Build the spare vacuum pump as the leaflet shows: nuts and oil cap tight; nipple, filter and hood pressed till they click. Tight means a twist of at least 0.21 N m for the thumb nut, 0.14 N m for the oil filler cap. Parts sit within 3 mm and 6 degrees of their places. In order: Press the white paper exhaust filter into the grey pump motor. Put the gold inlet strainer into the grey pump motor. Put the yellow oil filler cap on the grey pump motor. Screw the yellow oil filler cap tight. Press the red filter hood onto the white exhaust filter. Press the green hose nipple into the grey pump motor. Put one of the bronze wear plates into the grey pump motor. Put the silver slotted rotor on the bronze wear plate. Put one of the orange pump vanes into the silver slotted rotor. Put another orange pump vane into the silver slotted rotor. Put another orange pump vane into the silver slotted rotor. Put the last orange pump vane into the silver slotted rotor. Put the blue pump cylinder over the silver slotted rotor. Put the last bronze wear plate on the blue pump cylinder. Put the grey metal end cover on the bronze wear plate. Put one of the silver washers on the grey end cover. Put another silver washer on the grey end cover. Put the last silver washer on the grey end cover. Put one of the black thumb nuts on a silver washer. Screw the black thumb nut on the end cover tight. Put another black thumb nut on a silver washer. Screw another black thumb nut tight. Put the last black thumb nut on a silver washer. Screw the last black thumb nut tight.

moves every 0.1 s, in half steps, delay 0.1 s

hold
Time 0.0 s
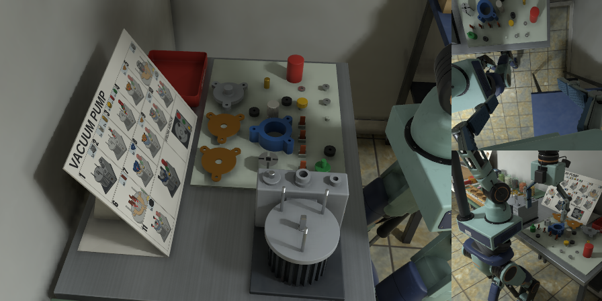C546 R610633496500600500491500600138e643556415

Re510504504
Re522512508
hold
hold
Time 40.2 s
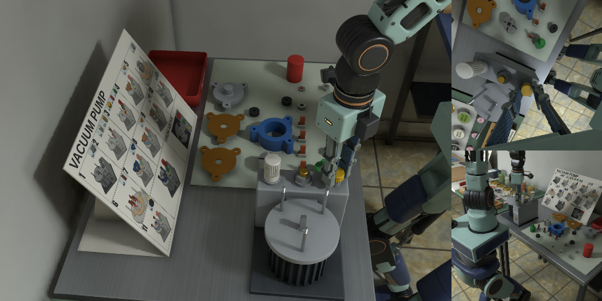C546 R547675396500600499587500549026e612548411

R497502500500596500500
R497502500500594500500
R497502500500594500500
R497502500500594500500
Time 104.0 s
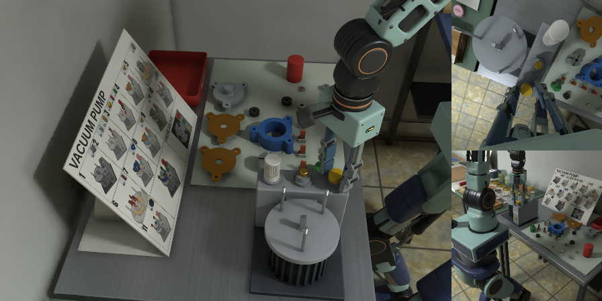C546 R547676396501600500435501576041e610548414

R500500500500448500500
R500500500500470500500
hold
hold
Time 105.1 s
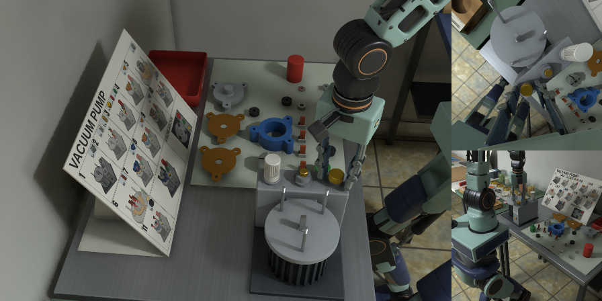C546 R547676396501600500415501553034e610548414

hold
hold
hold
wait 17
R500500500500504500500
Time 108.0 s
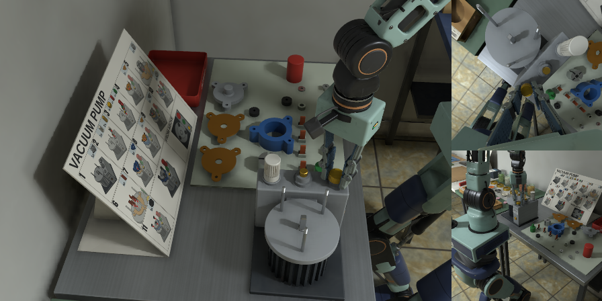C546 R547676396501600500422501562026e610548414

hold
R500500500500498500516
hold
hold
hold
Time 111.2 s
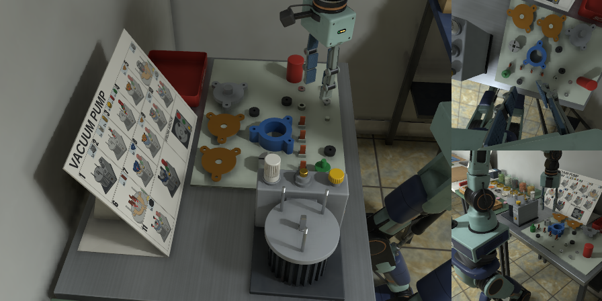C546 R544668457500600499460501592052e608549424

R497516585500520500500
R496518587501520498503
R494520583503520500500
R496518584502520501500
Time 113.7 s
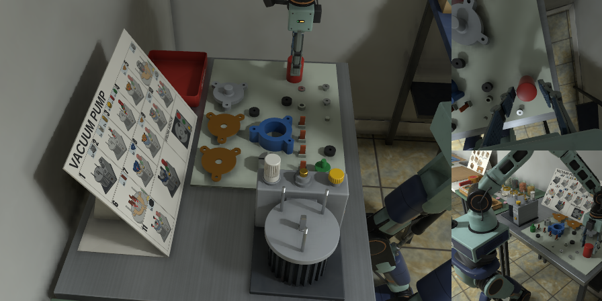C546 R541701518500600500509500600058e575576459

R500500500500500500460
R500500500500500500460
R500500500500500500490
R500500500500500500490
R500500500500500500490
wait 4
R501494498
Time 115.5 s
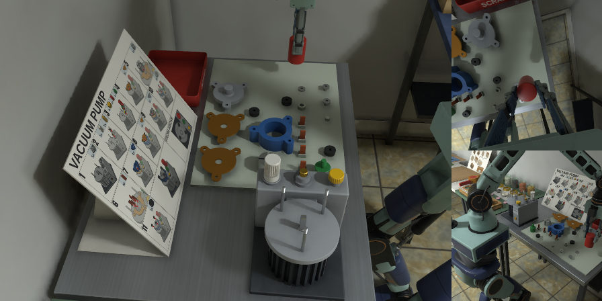C546 R541680517500600500509500600044e581567451

R487434448e517468451
R486452432
R482464420
R485472417
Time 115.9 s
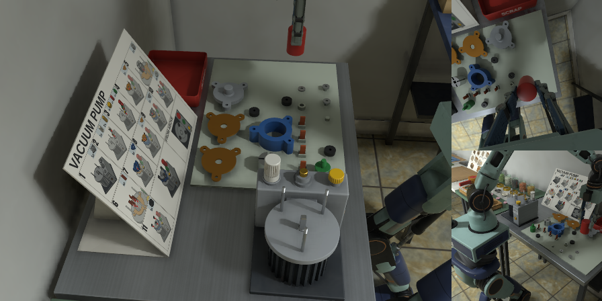C546 R538669502500600500510500600044e586560440

R486474419
R482476418
R479476418
R480476416
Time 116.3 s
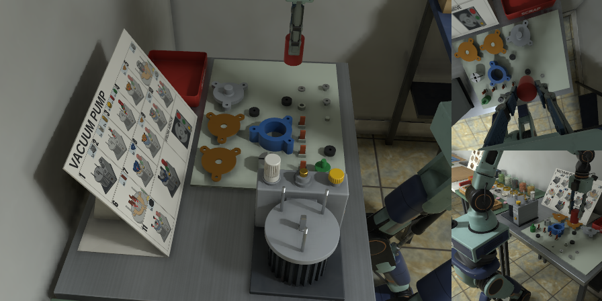C546 R534663484500600500510500600044e592555431

R482478415
R482480415
R480478413
R480478413
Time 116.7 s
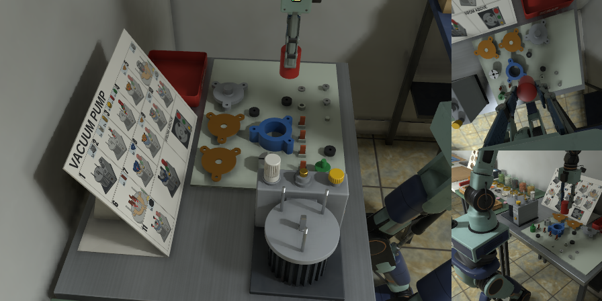C546 R530659466500600500510500600044e598552424

R480478416
R482478418
R483478416
R483478416
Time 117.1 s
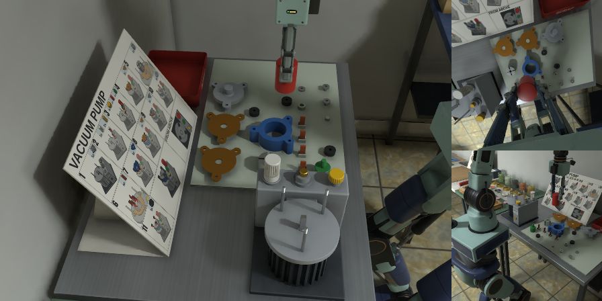C546 R526654447500600500510500600044e602550420

R482478418
R480478419
R480480416
R482484418
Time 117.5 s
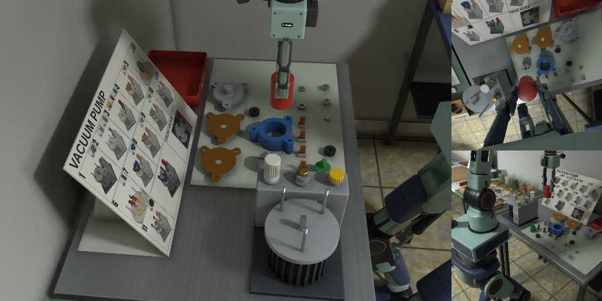C546 R522649429500600500510500600044e604550417

R483488416
R486494416
R487498414
R488500420
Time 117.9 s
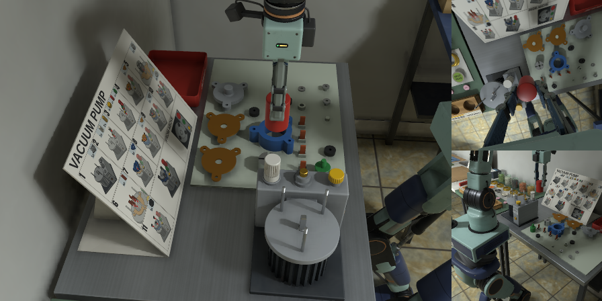C546 R518647411500600500510500600044e602550413

R488506431
R490516454
R494524471
R498522487
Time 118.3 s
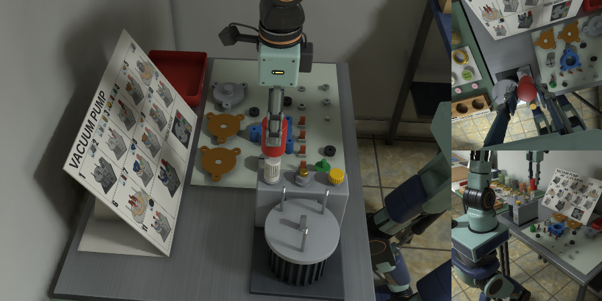C546 R516650399501600500510500600044e599551410

R500516497
R502508501
R502502501
hold
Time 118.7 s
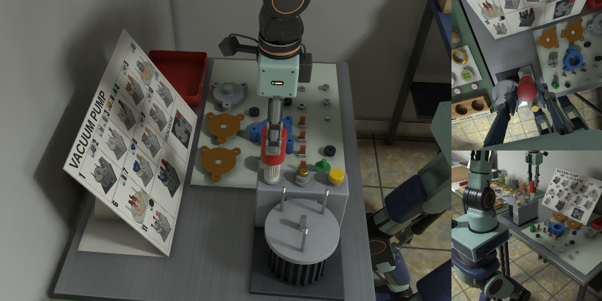C546 R516653399500600499510501600044e598552410

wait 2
R500502500
R500506500
R500510500
R500510500
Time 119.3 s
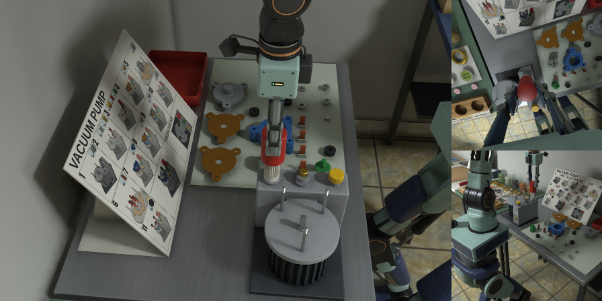C546 R516654399500600499510501600044e598552410

R500510500
R502510501
R502510501
R500510500
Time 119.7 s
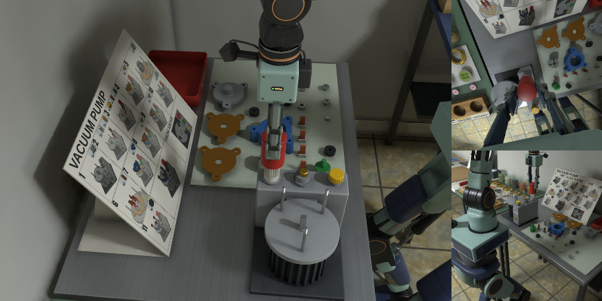C546 R517656399500600499510501600044e597552410

R498510499
R500512500
R500512500
R500510500
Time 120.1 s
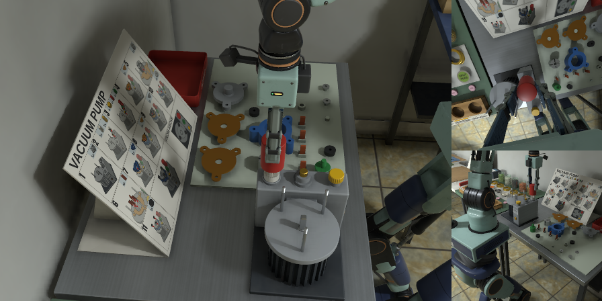C546 R516659399500600499510501600044e596552410

R498510499
R498510499
R500512500
R502512501
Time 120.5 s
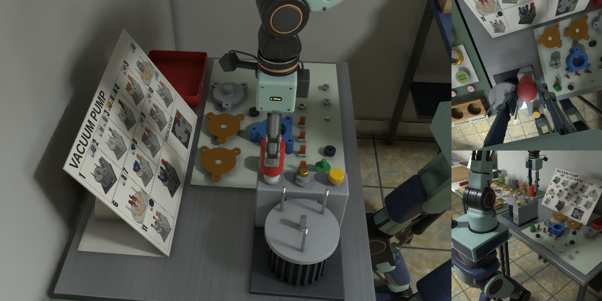C546 R516661399500600499510500600044e595553409

R500510500
R500510500
R500510500
R500510500
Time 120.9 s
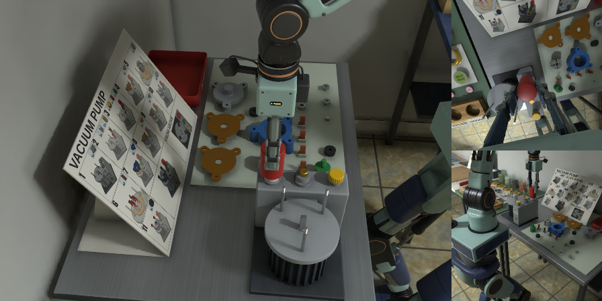C546 R516663399500600499510501600044e594553409

R500510500
R500510500
R500510500
R500510500
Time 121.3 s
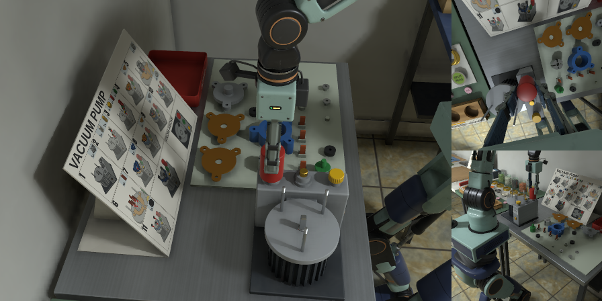C546 R516666399500600499510500600044e593554409

R500510500
R500510500
R500510500
R500512500
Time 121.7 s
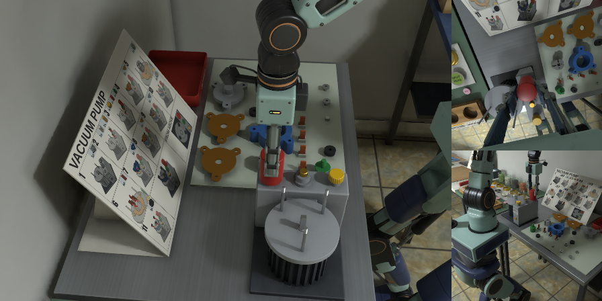C546 R516668399500600499510501600044e592554408

R499508502
R499506502
hold
hold
R499504502
R499502502
hold
R499500502
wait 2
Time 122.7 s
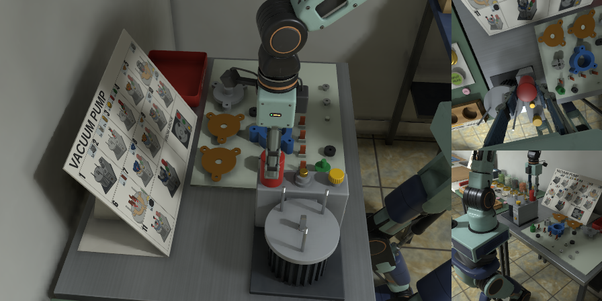C546 R516668399500600499510500600044e592554408

hold
hold
hold
R499498502
R499496502
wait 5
R500500500
hold
hold
hold
R500500500500500500515
R500500500500500500514
hold
hold
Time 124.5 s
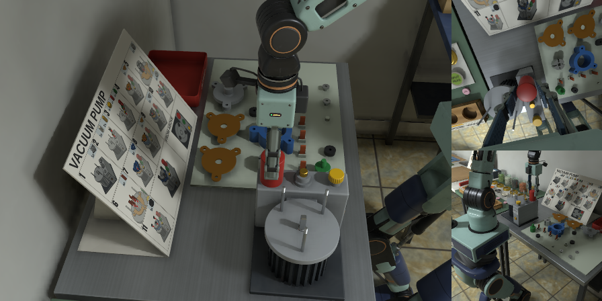C546 R516668399500600500510500600057e592554408

hold
hold
R500492500
R500484500
R498474499
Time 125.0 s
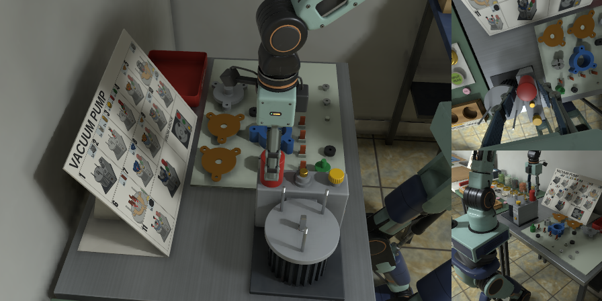C546 R516667399500600499510500600058e593554409

R500464500
R505452504
R512446513500500500503
R528460532
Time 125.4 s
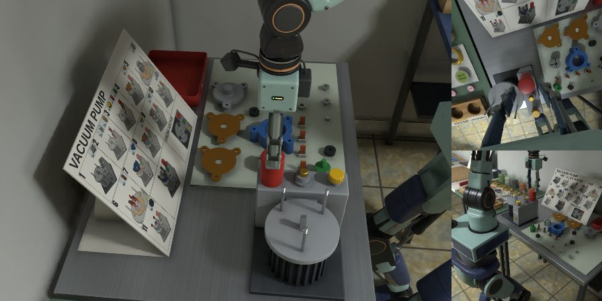C546 R517657400500600499510501600058e598552410

R544480549501500498496
R555498559
R558510561500500500492
R557516563
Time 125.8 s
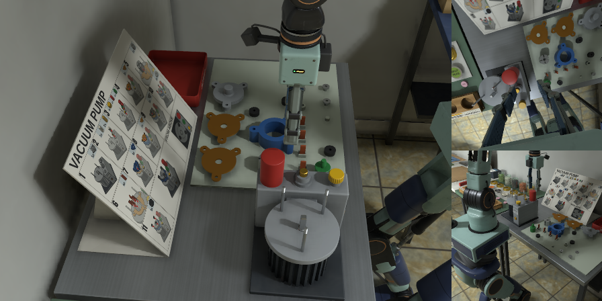C546 R527655410500600500510500600053e606549414

R555516562
R558520561
R558526556501500498497
R550542543
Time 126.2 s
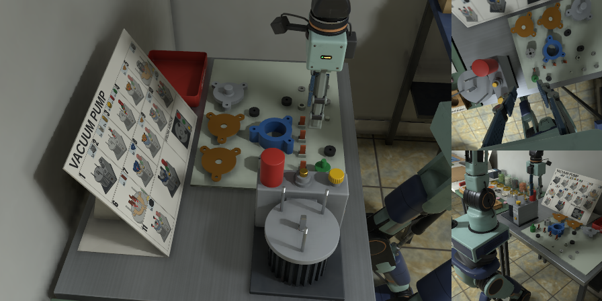C546 R541660425500600499510501600050e618547418

R539560531
R525576514
R514584502
R508584497
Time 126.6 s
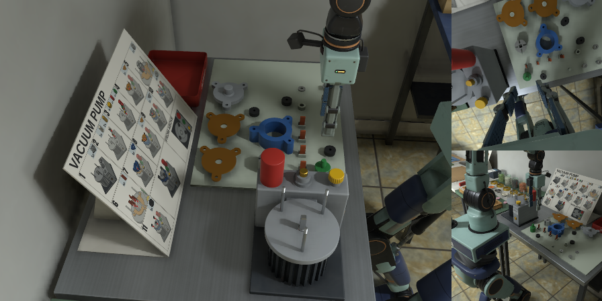C546 R547676429500600500510500600050e612548418

R507582495500500500503
R505584497
R503582500
R502574501502500501496
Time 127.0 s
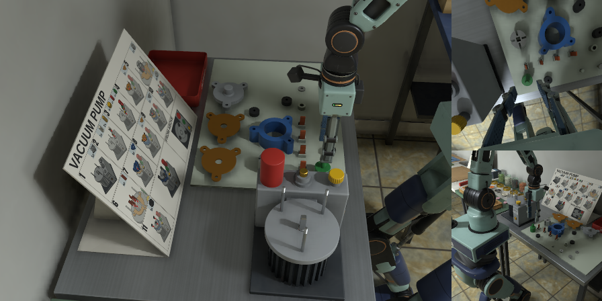C546 R548694429501600500510500600053e597552417

R503566503
R503552500
R502538501
R500524497
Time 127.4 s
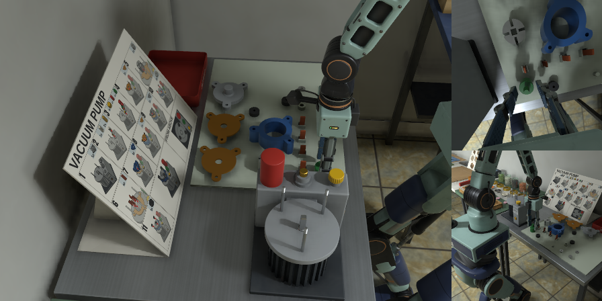C546 R549706429501600500509500600049e585557418

R500516497
R500508500
R500502500
hold
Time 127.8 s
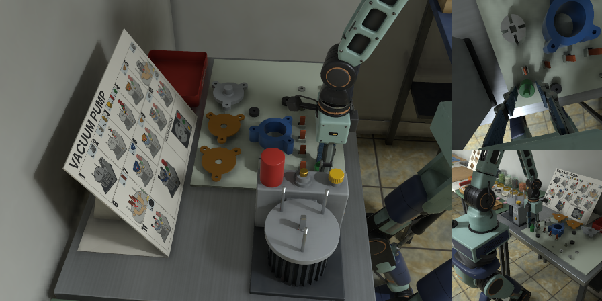C546 R549709429500600500510500600049e583558418

hold
hold
R500500500500500500460
R500500500500500500460
R500500500500500500460
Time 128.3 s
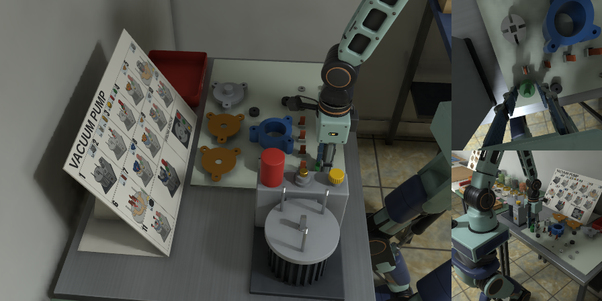C546 R549709428500600500510500600041e583558418

R500500500500500500460
hold
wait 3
R500492500
R498482499
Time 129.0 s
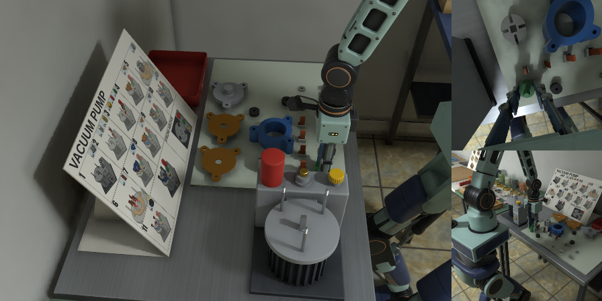C546 R549709428500600500510500600035e584558418

R498472499
R497462500
R499450502
R500438500
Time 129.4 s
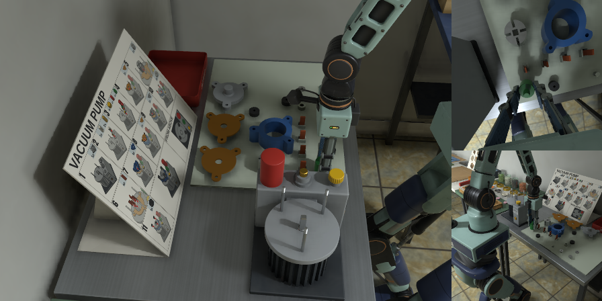C546 R548703428500600500510500600035e589555417

R500426500
R500416500
R499414502498500499500
R497412500
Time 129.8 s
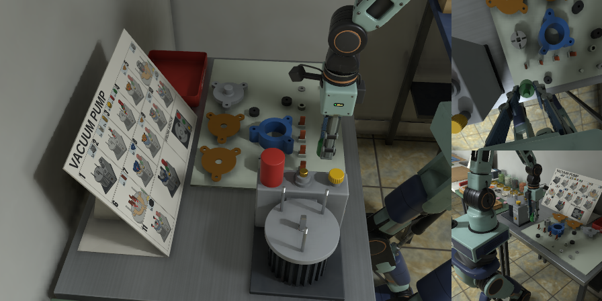C546 R548684428500600500509500600035e609548418

R490414496
R484418488
R475426470
R470440452
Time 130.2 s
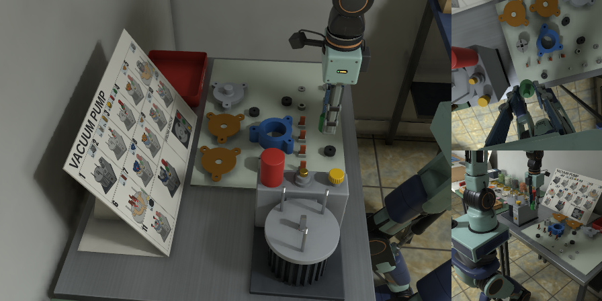C546 R546666427500600500510500600035e619547419

R465462437
R463482427
R461496420
R461502420
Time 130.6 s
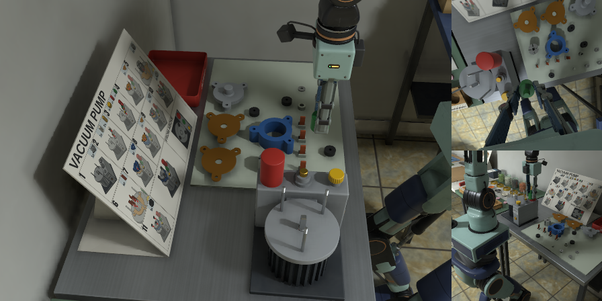C546 R538659413501600500510500600035e615547416

R467508429
R472514441
R482524463
R495532485
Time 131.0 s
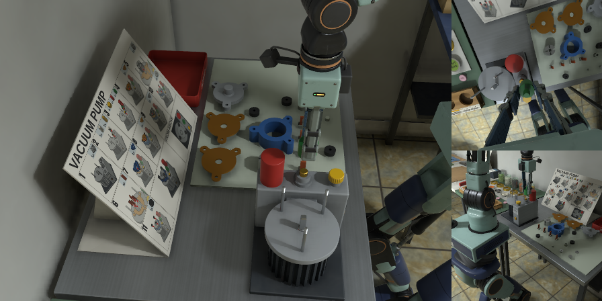C546 R532661398501600500510500600035e607549412

R501528496
R500518500
R500510500
hold
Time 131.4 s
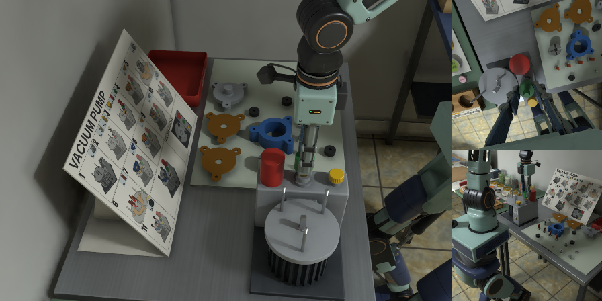C546 R531666397500600500510500600035e605550411

hold
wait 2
R500502500
R502506501
R502508501
